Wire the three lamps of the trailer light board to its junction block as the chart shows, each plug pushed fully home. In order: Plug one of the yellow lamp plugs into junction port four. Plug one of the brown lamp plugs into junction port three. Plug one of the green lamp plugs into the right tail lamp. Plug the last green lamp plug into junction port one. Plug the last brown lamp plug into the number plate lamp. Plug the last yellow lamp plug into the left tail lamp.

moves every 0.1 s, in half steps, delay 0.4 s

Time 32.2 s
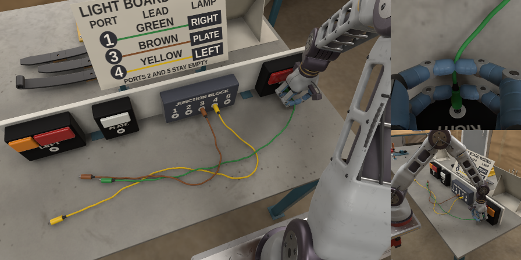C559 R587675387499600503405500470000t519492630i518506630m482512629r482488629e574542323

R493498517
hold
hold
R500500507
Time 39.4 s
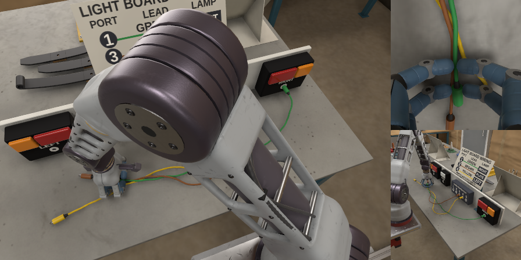C559 R446684315500600503500503400002t519491631i518509630m482515631r482486631e497545288

Rt500514488i500476483m500476484r500523484
Rt500514489m500478485
Ri500478485m500478486r500522485
hold
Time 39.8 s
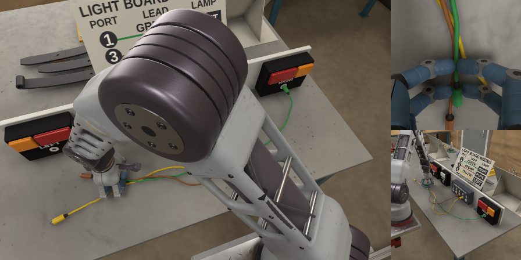C559 R446684315500600503500503400000t519493630i518508630m482513630r482488630e497545288

hold
hold
R508482510500504500500
R517462521500510500500
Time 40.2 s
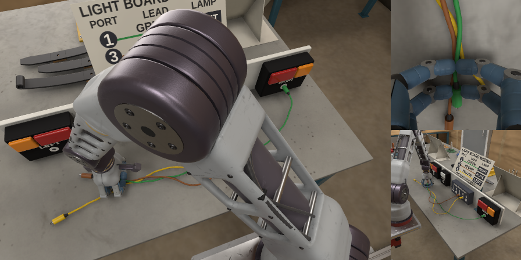C559 R446684315500600503500503400000t519493630i518507629m482512629r482488629e497545288

R541450540499528502500
R561452556499546502500
R579460565497562501500
R583470563497568501500
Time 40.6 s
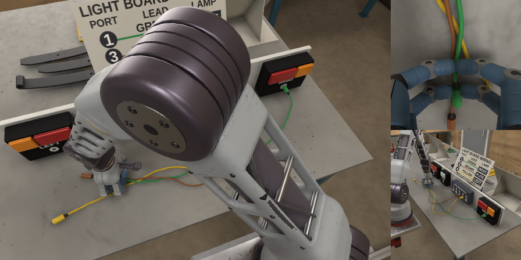C559 R448680317500600504497504400000t519493630i518507629m482512629r482488629e500543288

R586482558499572502500
R585488553500572500500
R587494554500572500500
R588498555500570500500
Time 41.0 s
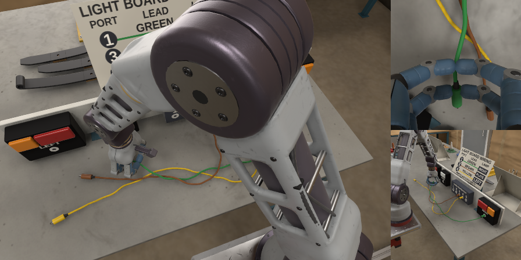C559 R462672329500600502459502409000t519493630i518507629m482512629r482488629e512537292

R590508553499564502500
R582516553500556500500
R556520550500540500500
R530520542500522500500
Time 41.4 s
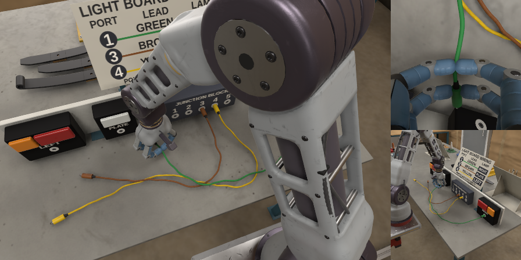C559 R483670341500600501416500446000t519493630i518507629m482512629r482488629e522534296

R509514526500510500500
R503504509
R499500502503500499500
hold
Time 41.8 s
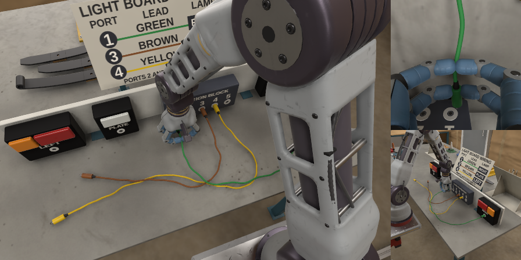C559 R493674349499600501405499468000t519493630i518507629m482512629r482488629e526535303

hold
hold
R498500506
R497502512500498500500
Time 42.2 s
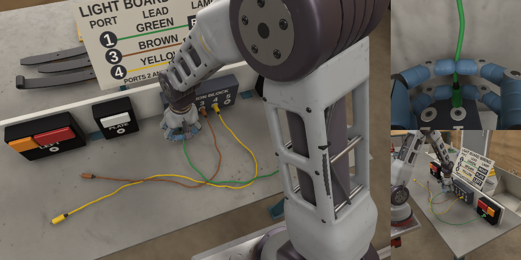C559 R493675351499600502405500469000t519493630i518507629m482512629r482488629e526536304

R495502514
R495502514
R494500516
R493500517
R492500519
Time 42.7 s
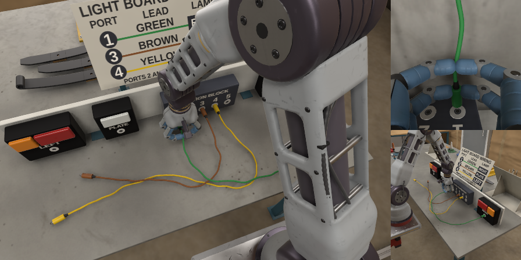C559 R492675353499600502405500468000t519493630i518507629m482512629r482488629e526537305

R491500520
R492498519t500514490r500523485
R493498517
hold
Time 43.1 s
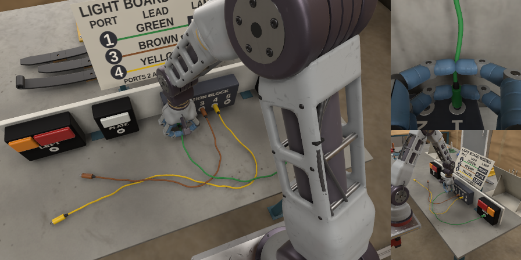C559 R492675355500600501405500468000t519493630i518507629m482512629r482488629e525538307

Ri500478484
hold
hold
R498500506
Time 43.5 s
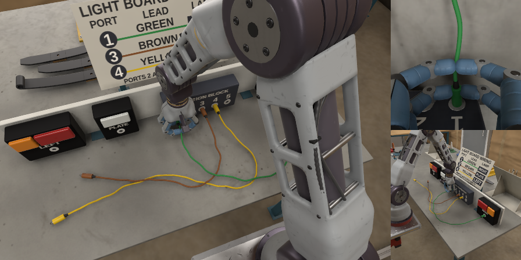C559 R491675356500600501405500468000t519493630i518507629m482512629r482488629e525538308

R500500500
R499500497
R502500497
hold
hold
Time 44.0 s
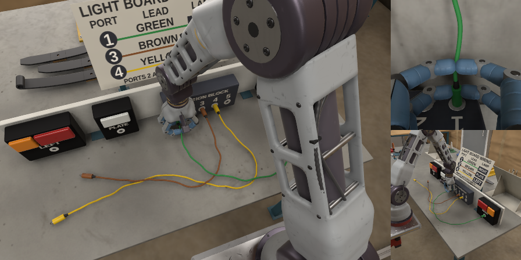C559 R491675356499600502405500468000t519493630i518507629m482512629r482489629e525538307

hold
R501500498t500512491i500480487m500480488r500520487
R500500500t500503496i500492494m500490494r500510494
Rt500492500i500506500m500502500r500497500
Rt500488501i500512501m500507501r500493501
Rt500488501i500514501m500507501r500492501
Rt500494501i500509501m500506501r500493501
Ri500503500m500502500r500497500
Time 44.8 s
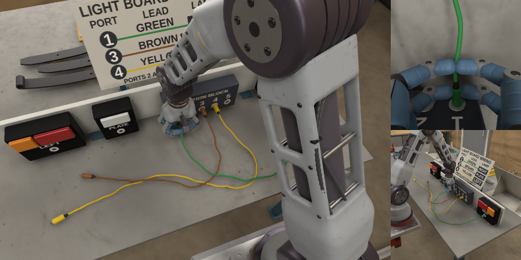C559 R491675356499600502405500468001t519491629i518508629m482513629r482488630e525538307

R498498499t500501500r500500501
R494480491500498500500i500499500m500499500r500501500
R483462479500492500500
R456458458500478500500
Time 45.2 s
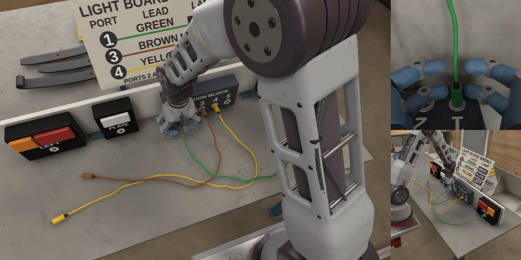C559 R491675356499600502405500468024t519480631i518520630m482520630r482480631e525538307

R426470441500462500500
R403486430500446500500
R391500429500436500500
R384512429498432499500
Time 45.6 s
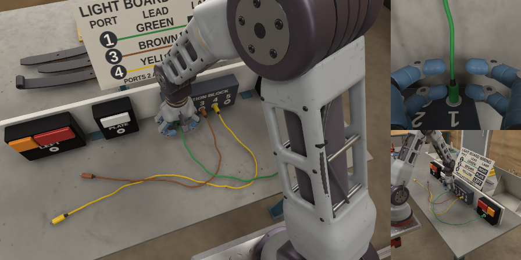C559 R489670353499600502406500465022t519481631i518519630m482519630r482481631e526535302

R384516429497428501500
R384520429499428502500
R386522433499432502500
R391528436499442502500
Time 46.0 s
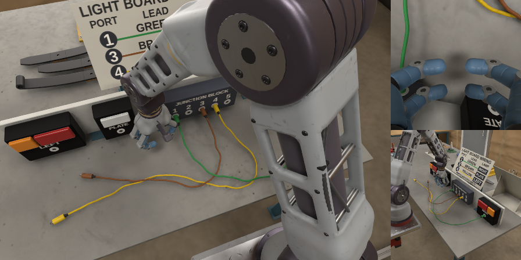C559 R469668339499600502427501431022t519481631i518519630m482519630r482481631e515536295

R403532444499454502500
R427532458499468502500
R453530473499482502500
R479520488
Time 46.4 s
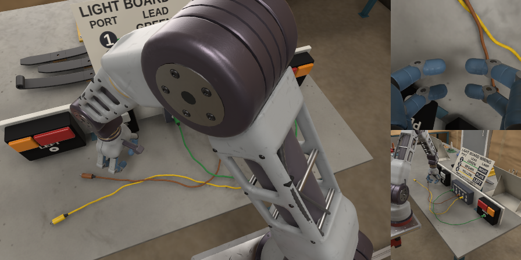C559 R445672325499600500469500405022t519481631i518519630m482519630r482481631e501543290

hold
hold
R500500500500500500500
hold
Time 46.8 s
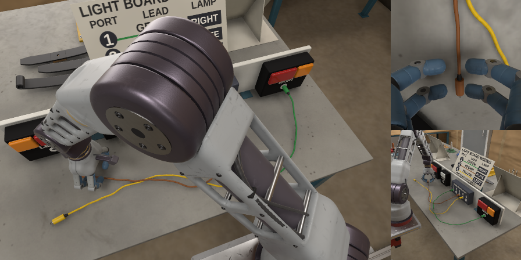C559 R431678317499600500488500401022t519481631i518519630m482519630r482481631e493549289

R499508502
R499516502502498501500
R497522501
R498522499
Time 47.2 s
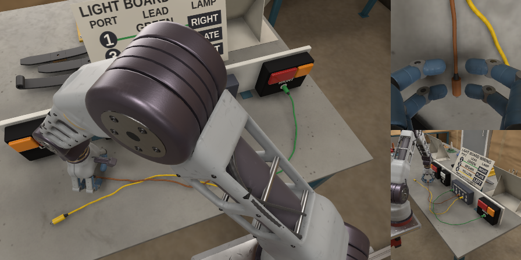C559 R431679317499600500488499401022t519481631i518519630m482519630r482481631e492549289

R500520500
R501516498
hold
R500504500
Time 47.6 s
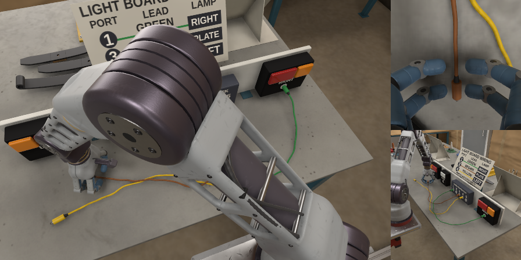C559 R431682317498600500489500401022t519481631i518519630m482519630r482481631e491551289

hold
Ri500500501
Rt500501501i500499501m500499500r500502500
Rt500504500i500496500m500495500r500505500
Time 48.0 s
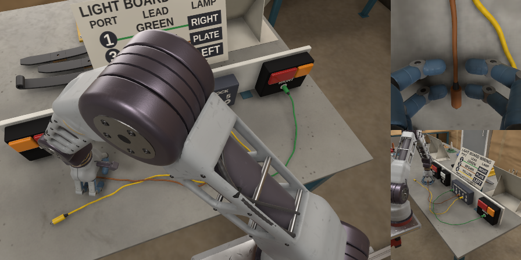C559 R431685317498600500489500401021t519481630i518519630m482519630r482481631e490552290

hold
R500502500t500504500i500495500m500495500r500505500
Ri500496501m500495500r500505500
Rt500502501i500496501m500500501r500502500
Rt500503501i500496501m500501500r500499500
Rt500504500i500495500
Rt500504500i500495500
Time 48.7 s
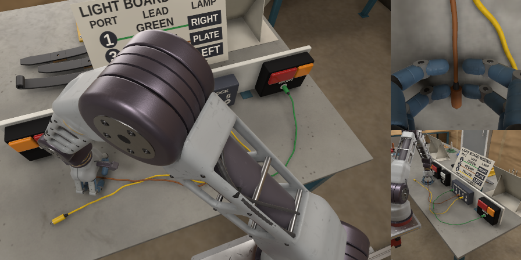C559 R431685317498600500489500401012t519486630i518514630m482514631r482486631e490552290

Rt500504500i500495500
Ri500495500
Rt500504500i500495500r500501500
Ri500494500
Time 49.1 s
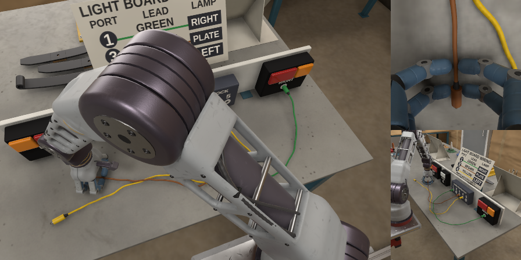C559 R431685317498600500489500401004t519490630i518509630m482515631r482485631e490552290

Rt500503497i500494496m500494497r500506497
Rt500509493i500485490m500485492r500515491
Rt500514488i500478482m500478485r500522485
Rt500516489i500477482m500477485r500523485
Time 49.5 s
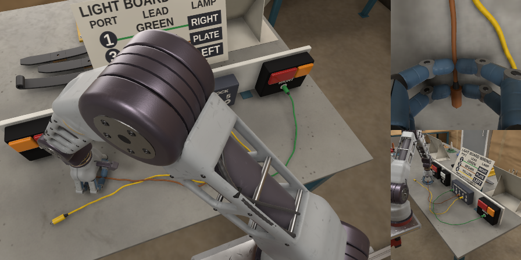C559 R431684317498600500489500401001t519491631i518508631m482515631r482485631e490552290

Ri500477483m500478486r500522486
Rt500514490
hold
hold
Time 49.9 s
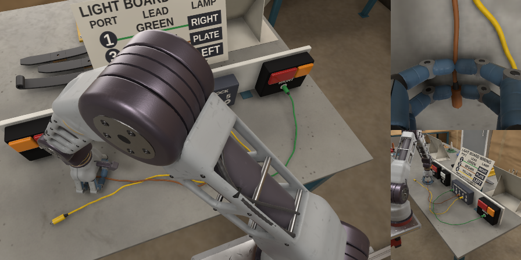C559 R431685317498600500489500401000t519492630i518507630m482512629r482488629e490552290

R503484507500510500500
R507466514500522500500
R520460528500540500500m500479486
R531466536500554500500
R539474538500566500500
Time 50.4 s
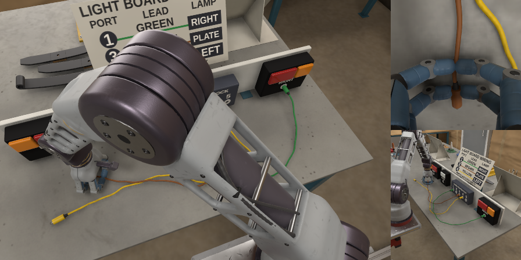C559 R431683318498600500485500401000t519493629i518507629m482512629r482488629e490552290

R543480536500572500500
R546486531502574501500
R549488528502574501500
R551492527500570500500
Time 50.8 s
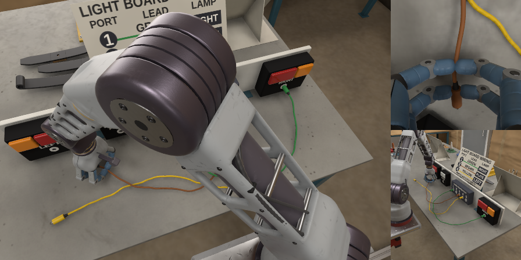C559 R436677324498600501453500412000t519493629i518506629m482512629r482488629e496547292

R550496529500564500500
R534502532500548500500
R514508533501532498500
R502510523501516498500
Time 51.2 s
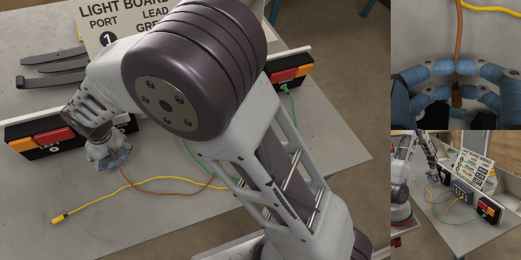C559 R446674330498600502415500447000t519493630i518506629m482512629r482488629e503543294

R500504507
hold
R500500500500500500500
R500500500
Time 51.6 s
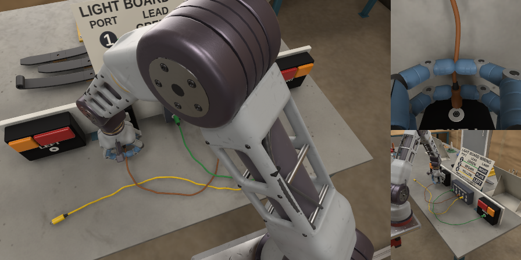C559 R451675336499600503405500470000t519493630i518506629m482512629r482488629e504544297

R498504506502500501500
R495506511503498502500
R494504516
R494502516
R495500518
R494500520
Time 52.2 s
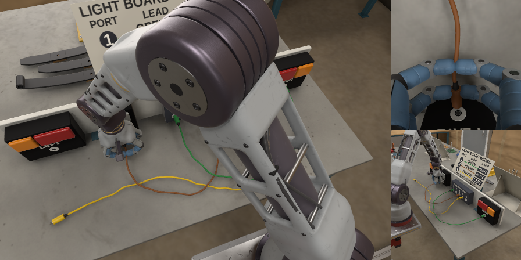C559 R451676337499600504404500470000t519493630i518506629m482512629r482488629e504544297

R494500520
R491500520502500501500
R491498520
R491498520
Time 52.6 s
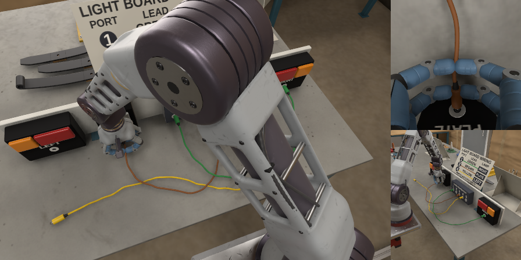C559 R450676340498600504405500470000t519493630i518506629m482512629r482488629e503545299

hold
hold
R497500505
R501500496
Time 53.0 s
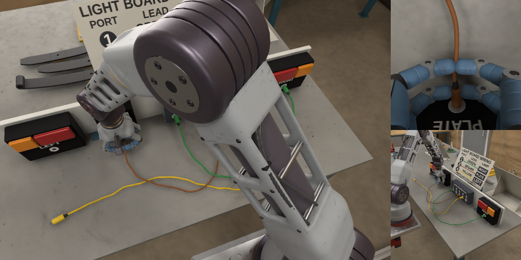C559 R449676342498600505405500470000t519493630i518506629m482512629r482488629e503546299

R502500494
hold
R502502497
hold
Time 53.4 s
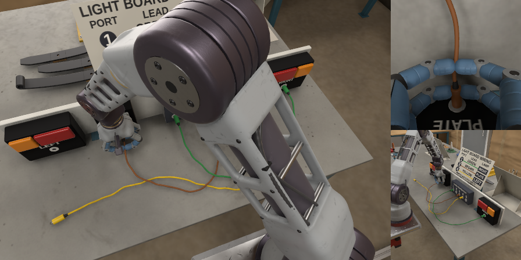C559 R449676342498600506405500470000t519493630i518506629m482512629r482488629e503545299

hold
Rt499512491i500480486m500481488r500520488
R501500498t499503496i500492494m500491495r500510495
Rt500492500i500507500m500503500r500498500
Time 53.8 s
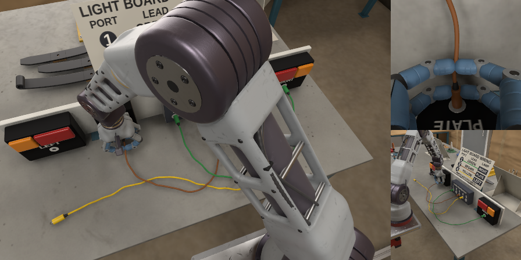C559 R449676341498600505405500470000t519493630i518506629m482512629r482488629e503545299

Rt500489501i500513501m500507502r500493502
Rt500489502i500514502m500508502r500493502
Rt500494501m500507502r500493502
Rt500498500i500503500m500502500r500498500
R499498497500498500500
R499482490500494500500t500501500
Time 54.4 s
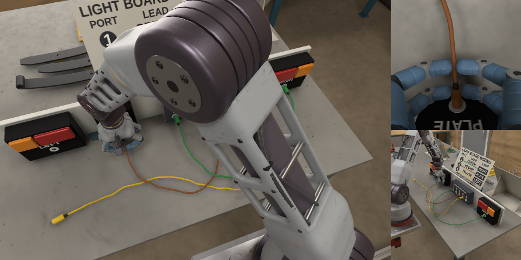C559 R449676341498600505405500470014t518484630i518514630m482516630r482484630e503545299

R497464476500486500500m500499500r500501500
R487458455498470499500
R475466437498452499500
R466480429498438499500
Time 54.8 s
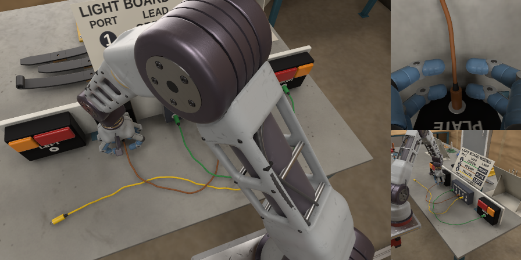C559 R449676341498600505405500469023t518480630i518520631m482520630r482480631e504545298

R460492430498432499500
R458502438498430499500
R457506442498430499500
R458510445498430499500
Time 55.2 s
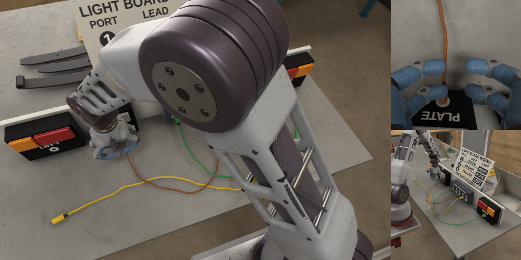C559 R446668331497600504416500446022t518481631i518519630m482519630r482481631e505540291

R456510447498430499500
R455512448500430500500
R456514447500430500500
R454514443498430499500
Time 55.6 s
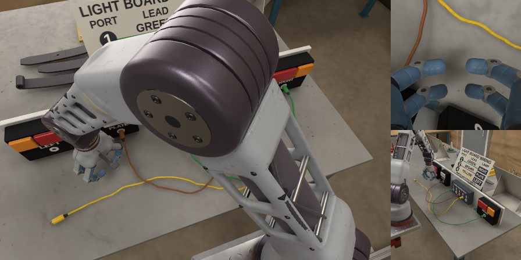C559 R437668318497600502452500412022t518481631i518519630m482519630r482481631e500542286

R454516440499430497500
R454520435501434498500
R459524436500442500500
R468528447500458500500
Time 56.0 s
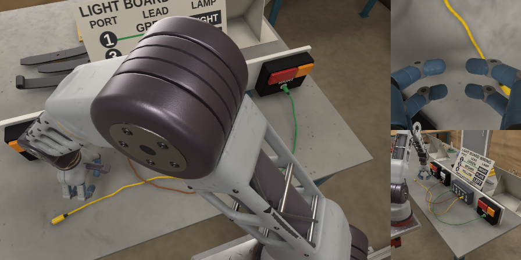C559 R428671307497600500500500400022t518481631i518519630m482519630r482481631e494545281

R482528462500476500500
R492516480499488502500
R497506493
hold
